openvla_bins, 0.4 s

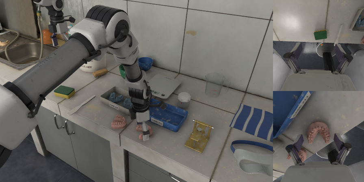R 26 173 930, 7 82 57, 26 53 -80, 92. L -377 -221 1102, 0 83 56, 84 30 -45, 96. Camera 676, 0 -83 -55

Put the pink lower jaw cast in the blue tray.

128 129 128 129 128 128 165 128 128 128 128 128 128 255
